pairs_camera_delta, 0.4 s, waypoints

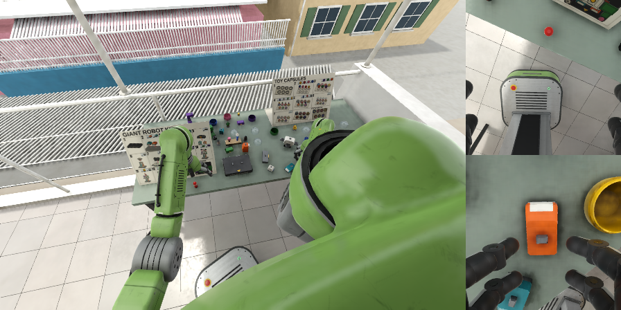R 402 23 961, 0 58 82, 84 44 -31, 43, tips 18 -30 147, 18 29 146, -18 29 146, -18 -29 146. L -166 103 704, 0 58 82, 84 -45 32, 126, tips 18 74 147, 18 -74 147, -18 -74 147, -18 74 147. Base. Camera 847, 0 -57 -82

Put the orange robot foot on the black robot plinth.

R: position x=+0 y=+15 z=+21 rotation rx=+0.4 ry=+0.3 rz=-0.1 grip=+1 thumb thumb_x=+0 thumb_y=+0 thumb_z=+0 index index_x=+0 index_y=+0 index_z=+0 middle middle_x=+0 middle_y=+0 middle_z=+0 ring ring_x=+0 ring_y=+0 ring_z=+0 | L: position x=+0 y=+0 z=+0
